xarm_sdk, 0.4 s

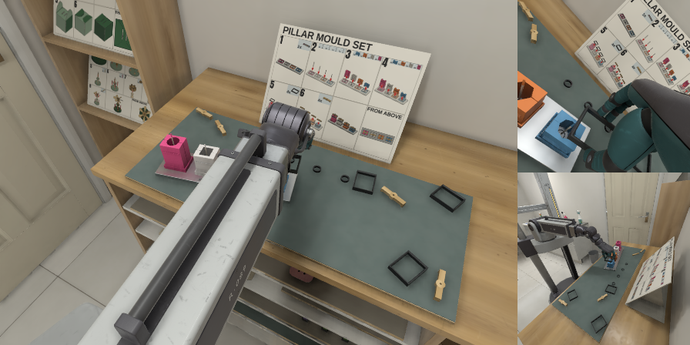R 608 263 122, 1 0 -100, 87 49 1, 47, tips 15 13 122, 24 76 123, 7 75 123, -8 28 64, -17 31 57. Base. Camera 158 -107 710, 46 49 -74, 70 -71 -3
arm.set_servo_cartesian([607.6, 263.1, 122.4, 179.5, 0.1, 119.4])
arm.set_gripper_position(430)
arm.move_thumb(15.3, 13.3, 122.4)
arm.move_index(23.9, 75.5, 123.2)
arm.move_middle(6.5, 75.3, 122.8)
arm.move_ring(-7.6, 28.2, 64.1)
arm.move_little(-17.0, 30.8, 56.6)
base.move(0.0, 0.0, 0.0)

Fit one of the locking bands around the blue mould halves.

arm.set_servo_cartesian([595.1, 290.3, 90.8, 179.5, -0.1, 119.4])
arm.set_gripper_position(294)
arm.move_thumb(16.3, 33.1, 118.3)
arm.move_index(22.7, 64.2, 121.3)
arm.move_middle(6.1, 64.1, 119.9)
arm.move_ring(-7.7, 28.2, 62.8)
arm.move_little(-16.3, 30.4, 58.0)
base.move(0.1, 0.0, 0.0)
